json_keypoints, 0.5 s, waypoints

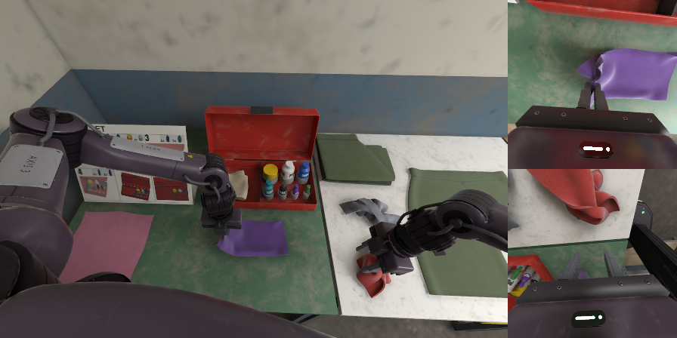R 390 -211 127, -7 25 -97, -96 -26 0, 44. L 373 194 72, 0 0 -100, 26 -97 0, 7. Base. Head 17 52. Camera 128 22 757, 59 18 -79, 30 -96 0
{"right": {"points": [398.4, -241.2, 243.5, 421.1, -203.0, 127.4, 359.0, -219.9, 127.6]}, "left": {"points": [372.6, 193.1, 192.0, 376.0, 180.8, 71.9, 369.1, 206.4, 72.1]}, "base": [0.0, 0.0, 0.000], "head": [0.300, 0.902]}

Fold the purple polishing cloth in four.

{"right": {"points": [398.1, -241.2, 243.0, 421.7, -203.7, 126.9, 359.6, -220.6, 126.7]}, "left": {"points": [375.5, 185.9, 198.4, 378.4, 174.5, 78.4, 372.0, 198.6, 78.5]}, "base": [0.3, 0.1, 0.000], "head": [0.301, 0.902]}
